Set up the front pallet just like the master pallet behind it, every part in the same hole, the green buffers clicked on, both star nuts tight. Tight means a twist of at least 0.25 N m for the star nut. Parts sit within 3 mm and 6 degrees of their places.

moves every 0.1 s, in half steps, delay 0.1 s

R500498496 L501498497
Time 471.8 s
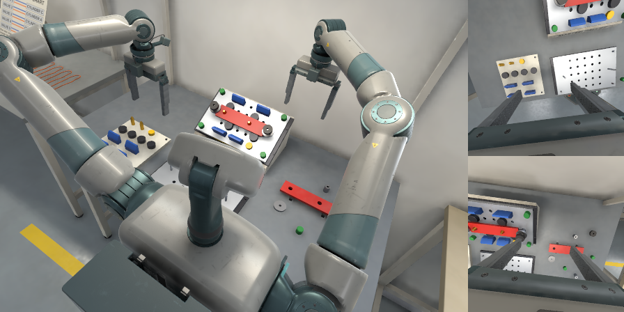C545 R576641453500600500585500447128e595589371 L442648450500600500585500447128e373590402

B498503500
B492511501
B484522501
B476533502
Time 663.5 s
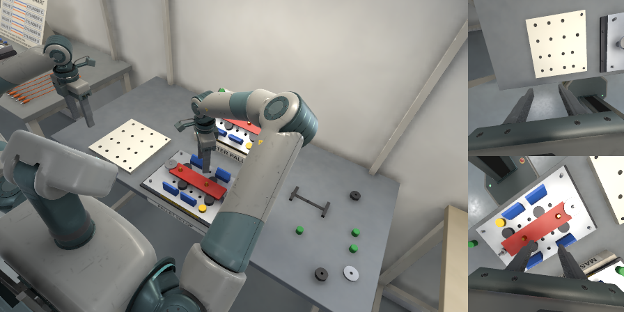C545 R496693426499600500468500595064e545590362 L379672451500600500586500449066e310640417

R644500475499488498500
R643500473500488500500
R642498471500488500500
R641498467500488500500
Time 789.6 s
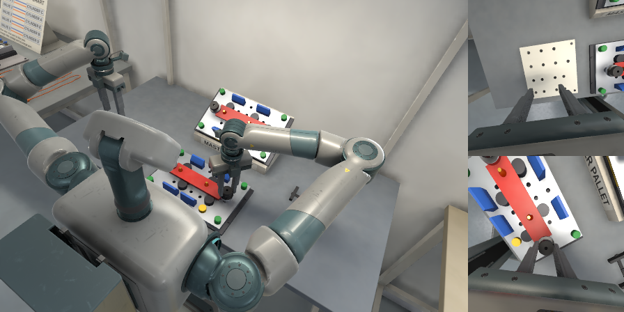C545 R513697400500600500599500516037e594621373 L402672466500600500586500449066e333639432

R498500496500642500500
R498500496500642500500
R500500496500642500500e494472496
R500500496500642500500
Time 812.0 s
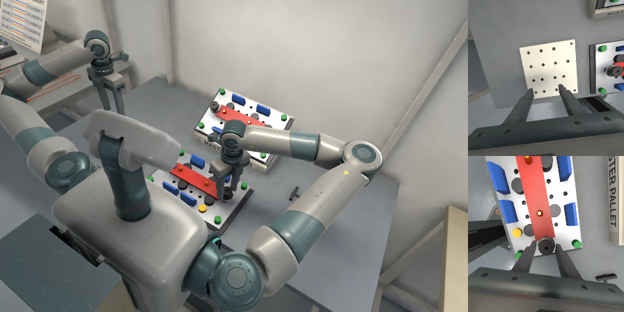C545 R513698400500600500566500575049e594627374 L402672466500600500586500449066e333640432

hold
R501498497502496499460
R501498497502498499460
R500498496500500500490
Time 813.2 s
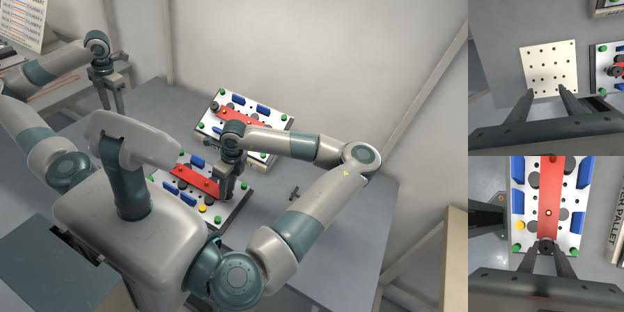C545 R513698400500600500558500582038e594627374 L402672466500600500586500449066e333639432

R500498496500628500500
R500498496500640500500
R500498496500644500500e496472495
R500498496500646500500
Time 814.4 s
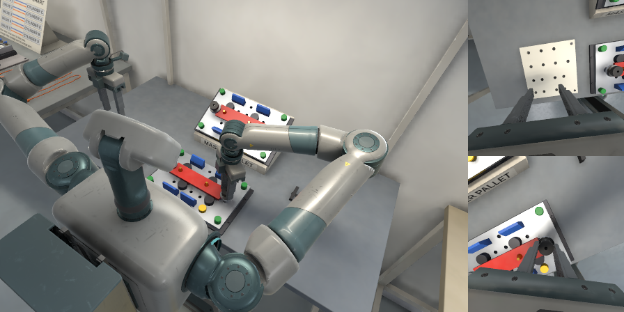C545 R514698400500600500522500402038e592613372 L403672466500600500586500449066e333639432

R498498496500644500500
R498498496500644500500e489464494
R498498496501644502500
R498498496501646502500
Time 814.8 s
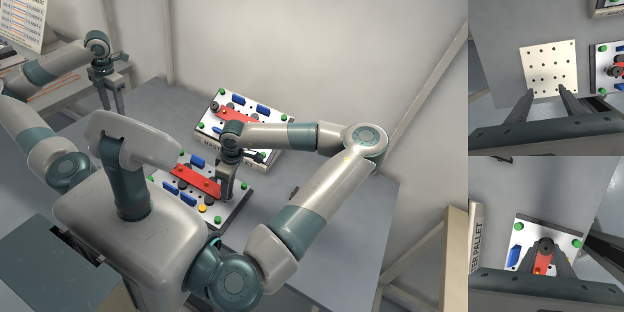C545 R514698400500600500444500417037e590607371 L403672466500600500586500449066e333640432

R498498496501646502500e485460491
R498498496500646500500
R498498496500644500500
R498498496500640500500
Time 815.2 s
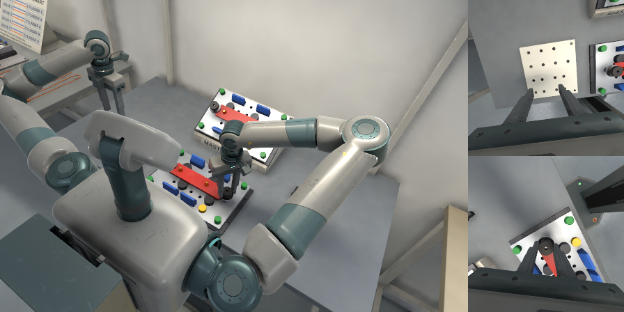C545 R513698400500600500401500484037e587601370 L402672466500600500586500449066e333640432

R498498496500620500500
R498498496500594500500
R498498496500568500500e488478497
R498498496500550500500
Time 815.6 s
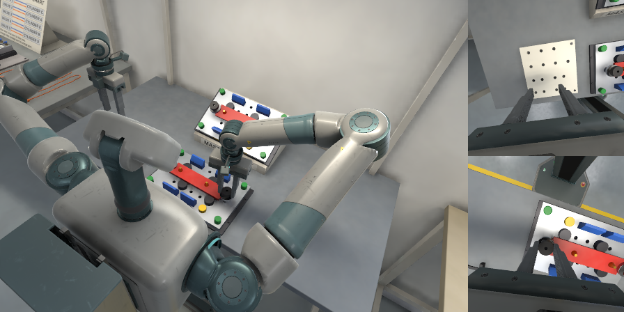C545 R513698400500600500411500545037e585597369 L402672466500600500586500449066e333640432

R498498496500532500500
R498498496500520500500
R501498497500496500500
hold
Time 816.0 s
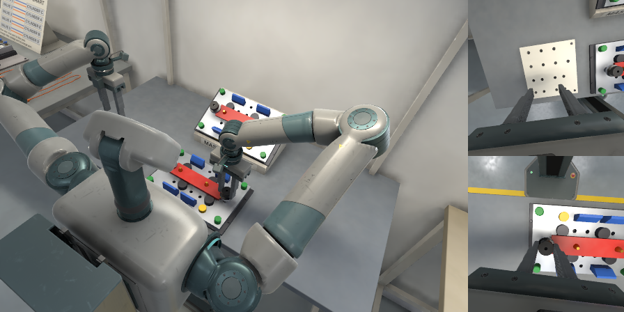C545 R513698400500600500419500558038e584595369 L402672466500600500586500449066e333640433

hold
hold
hold
R501498497500510500500
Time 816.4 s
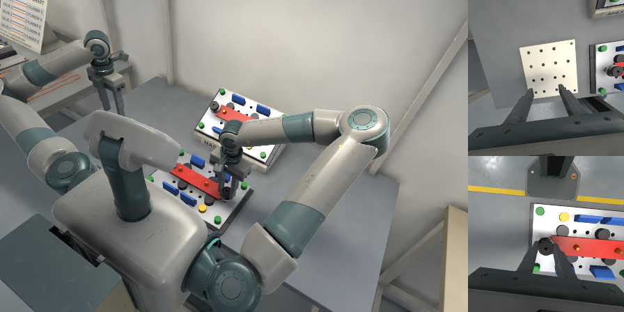C545 R513698400500600500417500556038e584595369 L402672466500600500586500449066e333640433

R501498497500520500500
R501498497500532500500
R501498497500538500500
R501498497502530499500
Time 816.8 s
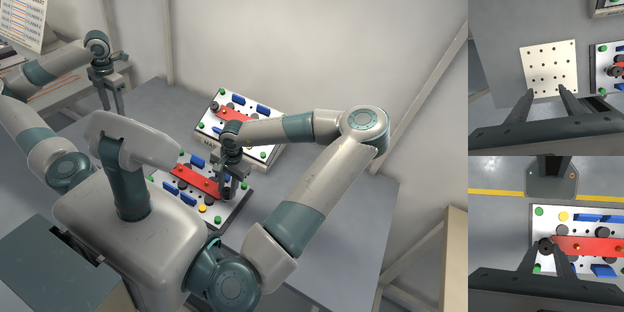C545 R513698400500600500422500563038e584595369 L402672466500600500586500449066e333640433

hold
hold
R501498497500506500500
hold
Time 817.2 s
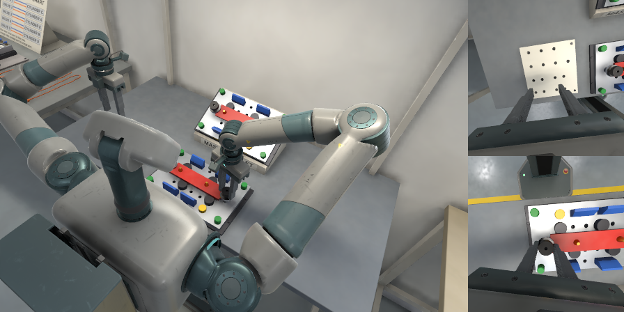C545 R513698400500600500428500569039e583594369 L402672466500600500586500449066e333640433

hold
R501498497500504500510
hold
hold
hold
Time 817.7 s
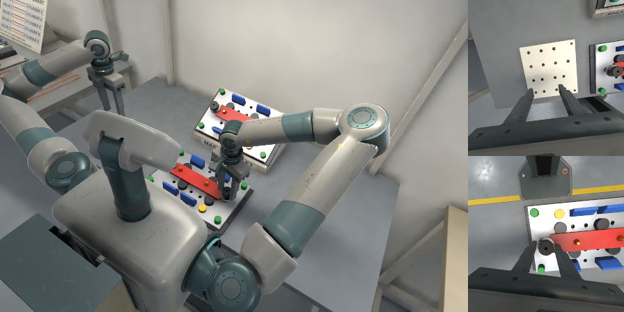C545 R513698400500600500429500570049e583594369 L402672466500600500586500449066e333640433

hold
hold
R501478497
R501454497
R507418491
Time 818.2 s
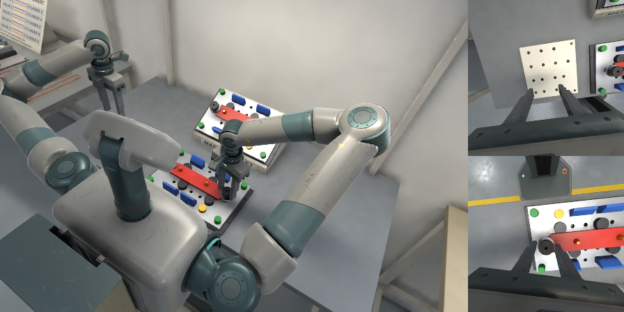C545 R514696400500600500429500571049e583593367 L403672466500600500586500449066e333640433

R518396481
R542390462
R565400443501500502531e556464388
R582424427
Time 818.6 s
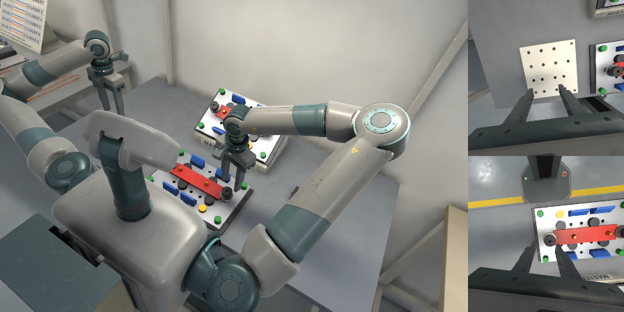C545 R517681397500600500429500571049e586587359 L402673466500600500586500449066e333640433

R590450422
R585474424
R572492436497500499500
R552504453
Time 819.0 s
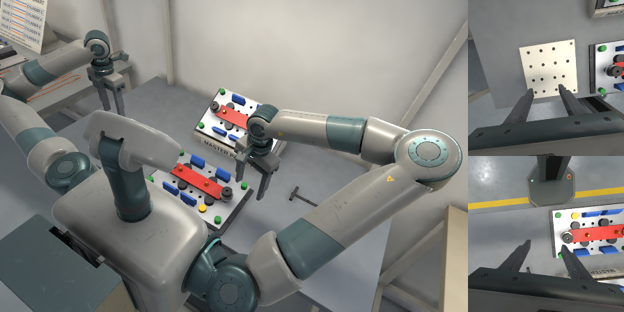C545 R532673384499600501429499571080e601587335 L403672466500600500586500449066e333640432

R533512470
R517512484
hold
hold
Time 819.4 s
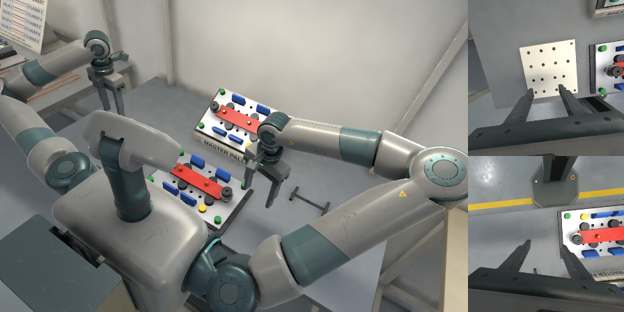C545 R536675380500600500429500571080e604589331 L402672466500600500586500449066e333640432

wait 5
R503500497
hold
hold
hold
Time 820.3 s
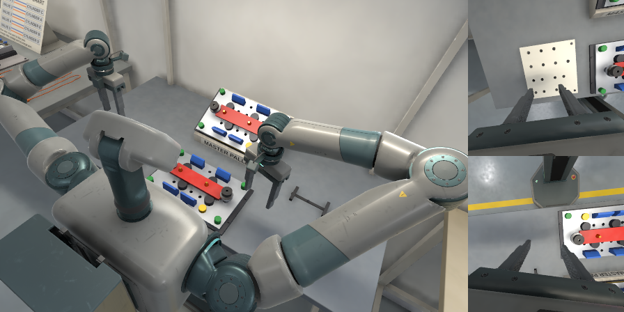C545 R537675380500600500429500571080e604589331 L402672466500600500586500449066e333640432

hold
hold
hold
hold
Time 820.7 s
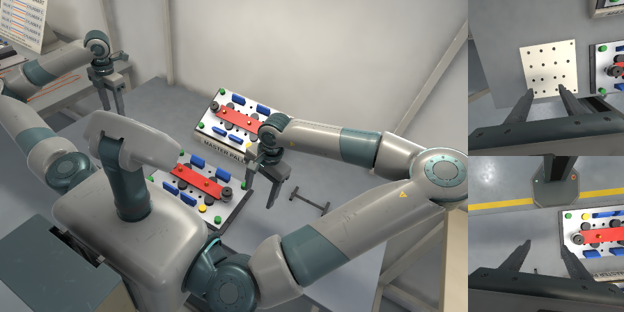C545 R537675380500600500429500571080e604589331 L402672466500600500586500449066e333640432

hold
hold
hold
hold
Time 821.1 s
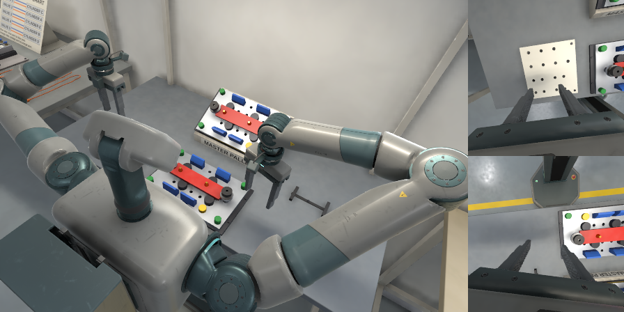C545 R537675380500600500429500571080e604589331 L402672466500600500586500449066e333640432

done
